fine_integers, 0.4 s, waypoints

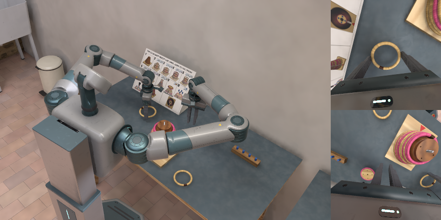R 549 -247 182, -1 1 -100, -20 98 1, 22. L 601 90 45, 0 0 -100, -90 -44 0, 112. Base. Camera -625 -791 1410, 64 39 -67, 55 -83 4
54906,-24698,18226,3133,-31170,-141,2162,60093,9026,4525,26697,-16549,28,11152,0,0,0

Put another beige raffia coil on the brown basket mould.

53874,-34599,12611,12153,-28941,-29,2176,55763,2977,15589,29607,-10421,31,10162,-5,3,0
